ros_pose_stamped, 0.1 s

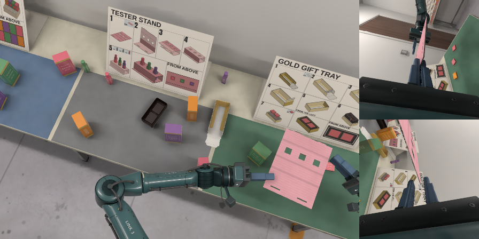R 628 -101 265, 42 91 0, 0 0 100, 21. L 483 71 265, 43 -90 0, 0 0 -100, 1. Base. Camera 140 222 1445, 31 15 -94, 43 -90 0
right_pose: {position: {x: 0.6284, y: -0.1013, z: 0.2652}, orientation: {x: 0.149, y: 0.691, z: 0.691, w: 0.152}}
right_gripper: {position: 0.0205}
left_pose: {position: {x: 0.4832, y: 0.0712, z: 0.2646}, orientation: {x: -0.154, y: 0.689, z: -0.690, w: 0.158}}
left_gripper: {position: 0.0010}
base: {forward: 0.0000, left: 0.0000, turn_left: 0.000}

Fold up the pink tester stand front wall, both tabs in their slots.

right_pose: {position: {x: 0.6362, y: -0.0874, z: 0.2653}, orientation: {x: 0.149, y: 0.690, z: 0.692, w: 0.152}}
right_gripper: {position: 0.0180}
left_pose: {position: {x: 0.4834, y: 0.0712, z: 0.2645}, orientation: {x: -0.154, y: 0.689, z: -0.690, w: 0.158}}
left_gripper: {position: 0.0000}
base: {forward: 0.0000, left: 0.0002, turn_left: 0.000}
